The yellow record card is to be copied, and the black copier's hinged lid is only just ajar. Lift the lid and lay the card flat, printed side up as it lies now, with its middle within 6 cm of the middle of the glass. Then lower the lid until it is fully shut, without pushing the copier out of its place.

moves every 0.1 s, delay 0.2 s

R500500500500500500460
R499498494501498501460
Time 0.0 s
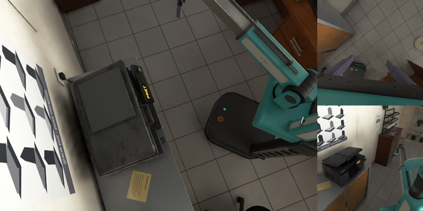C575 R536809483500600500541500591128e554744466

R497494484502494502460
R494489472504489504460
R491486462506485505460
R491485456506483506460
R491485454506483506471
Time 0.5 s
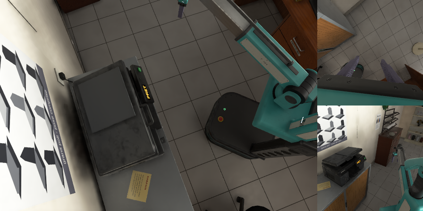C575 R535806474496600504531498595074e555742458

R490486454506483506500
R487486455506483506500
R486485455506483506500
R487484455506482506500
R488484455506482506500
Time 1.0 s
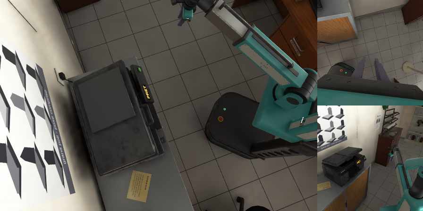C575 R529798450482598512500487599034e561738430

R489486455506483506500
R489487455506483506500
R489486455506483506500
R489485455506483506500
R489484454506482506500
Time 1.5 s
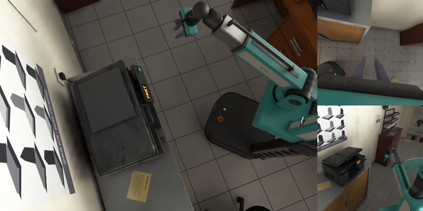C575 R523791426467593516471474592034e566734407

R489484453506482506500
R488485453506483506500
R488486452505483506500
R487486451505483506500
R488484451506482506500
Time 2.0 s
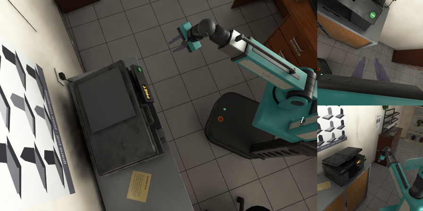C575 R517782401453587514448460575034e572732386

R489482451506482506500
R489482452506483506500
R489483453506483506500
R489484452506482506500
R489484452506482506500
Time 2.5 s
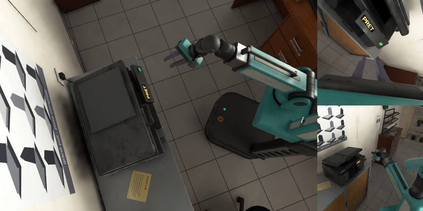C575 R512774375441580506433446550034e575729368

R489485451505483506500
R489485450505483506500
R490484450506482506500
R491484452506482506500
R491485452506482506500
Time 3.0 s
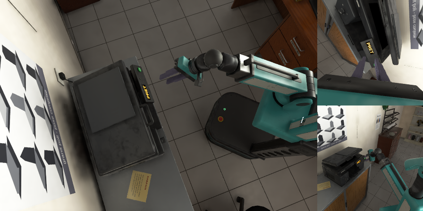C575 R506765349432573494428434521034e576726354

R489485452506482507500
R488485451506483506500
R489485450505483506500
R491488457504485505500
R494493471503489504500
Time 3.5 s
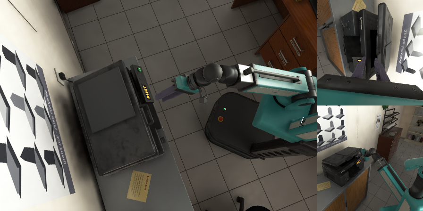C575 R501757323428567480433426490034e573723340

R496497484502493503500
hold
hold
hold
hold
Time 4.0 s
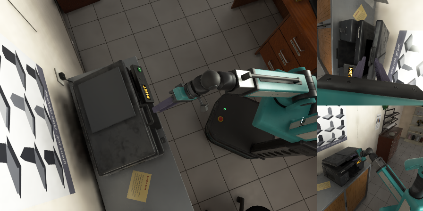C575 R499754312428564473440423477034e571721334

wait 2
R492507497
R484514495
R480518494
R481517495
R485513496
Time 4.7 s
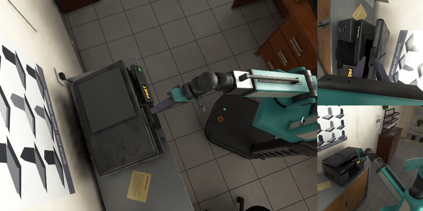C575 R495757311428564473440423477034e568724333

R490509498
R495504499
hold
hold
R500500500500500500475
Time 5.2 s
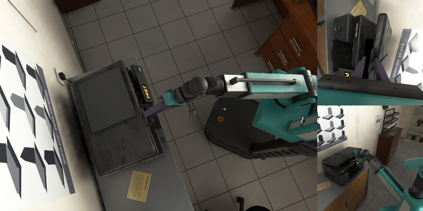C575 R489763309428564473440423477034e562729331

hold
hold
hold
hold
hold
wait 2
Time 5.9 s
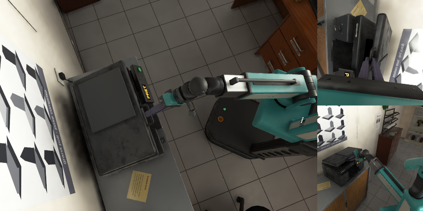C575 R489764309428564473440423477012e561729331

hold
hold
R500498501
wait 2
R497486500
R493472499499500501500
R485456496499500503500
R478448493499500503500
R473446491498500504500
R469450489498500504500
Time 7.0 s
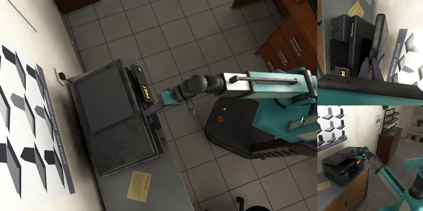C575 R486754308428564473440423477012e559721331

R465453489499500504500
R461454489499500504500
R458458487499500505500
R457462486498500505500
R455465483499500504500
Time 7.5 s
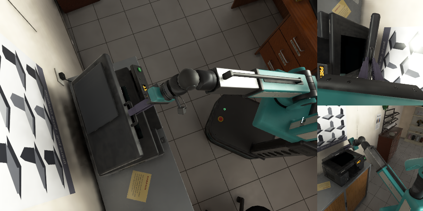C575 R472729303426560471444420479012e545700326

R453468481499500504500
R451471480499500504500
R451475480499500504500
R456481482499499504500
R464487485499499504500
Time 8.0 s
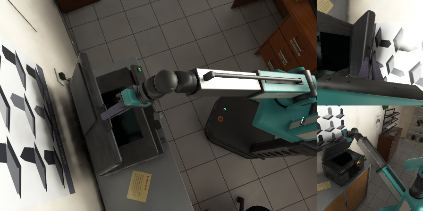C575 R449711294422556471448417481012e525685319

R474492489499499503500
R482495492499499502513
R490497495
hold
hold
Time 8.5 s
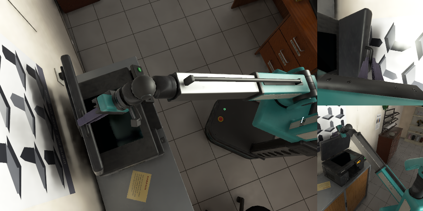C575 R433705288420552470451415482012e510681313

hold
hold
R500500500
hold
hold
hold
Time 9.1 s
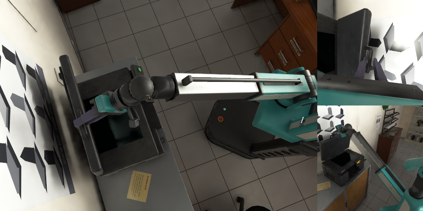C575 R432705287420552469452414482025e509681313

hold
R500501500
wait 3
R511494504
R523490507499502500500
R536494504495507499500
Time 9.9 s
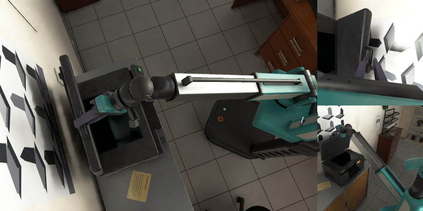C575 R432705287420552469452414482025e509681313

R543504496491513497482
R541515488489515496500
R535523482488516496500
R529529479488516496500
R525532477488516496500
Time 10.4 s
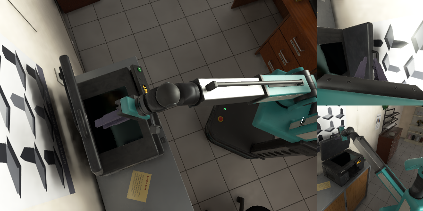C575 R452707286417551477447415503025e528683309

R522533475488516496500
R519535475489516496500
R515538475489515495500
R513540475488515496500
R511543475488516496500
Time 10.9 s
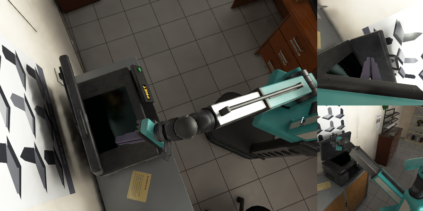C575 R464724273416553491447423536004e542697291

R510544475488516496500
R506543475488516496500
R504543476488516496500
R503544476488516496500
R504545475489515496500
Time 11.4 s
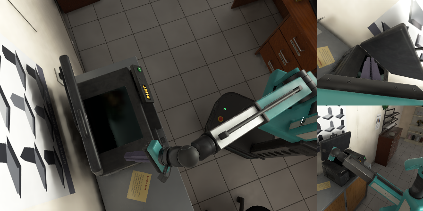C575 R469747260419558503458438566004e546714272

R503545477489515496500
R502545479488516496500
R500545480488516496500
R500546480488515496500
R500545481488515496500
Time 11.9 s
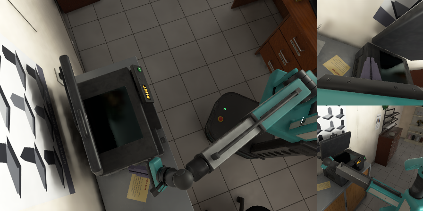C575 R471771248425565513477457587004e543730255

R500544483488516496500
R500544482488516496500
R499545482488515496500
R498546484488515496500
R497546486488515496500
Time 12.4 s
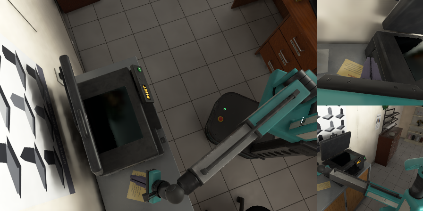C575 R471795238435574518502478597004e536746241

R495547489488516496500
R493545492489515496500
R493537497491512497500
R495526500494508498500
R498513501
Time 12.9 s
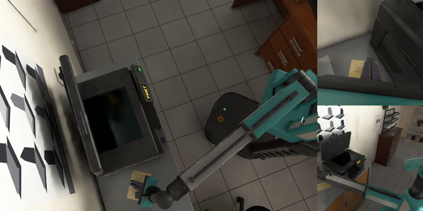C575 R468819232445581519528497596004e527763234

R500504500499501499500
hold
hold
hold
hold
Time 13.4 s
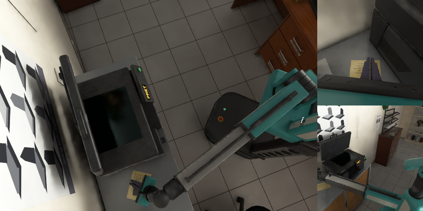C575 R467824232448583519533500594004e524767234

hold
R494511501
R489521503
R485529506
R485530506
R488527506
R491520504
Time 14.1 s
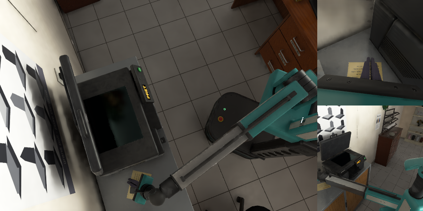C575 R463833233448583519533500594004e520774235

R495513502
R499507501
hold
hold
R504504501
